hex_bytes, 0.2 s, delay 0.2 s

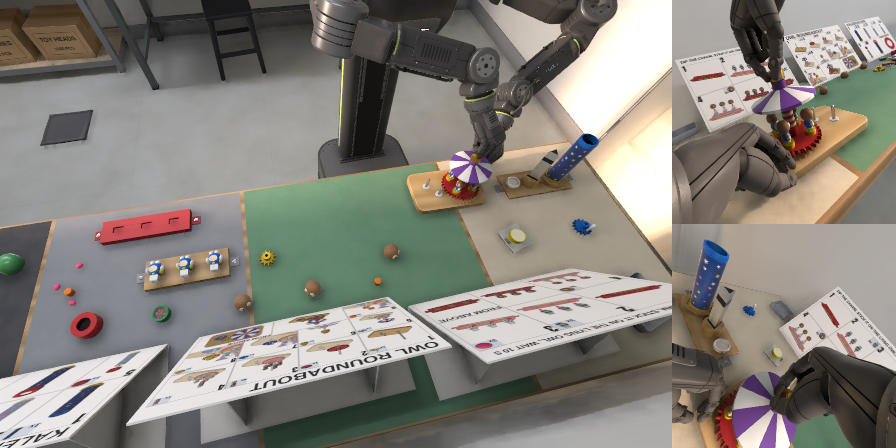R 363 584 536, -1 100 -1, 56 -1 -83, 0, tips 14 32 104, 17 45 104, 5 37 59, -8 33 53, -18 33 48. L 392 694 600, -44 88 -14, 1 16 99, 3, tips 12 -32 104, 20 -47 106, 6 -48 105, -8 -34 55, -18 -33 50. Base. Camera 726, 2 87 50, 100 -3 0

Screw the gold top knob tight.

7F9803803800800800FDA7C671984C7D78DF8478008008008008008008008008008047FD803800800800FD68008008008008008007FF810800800800800800800800800800800
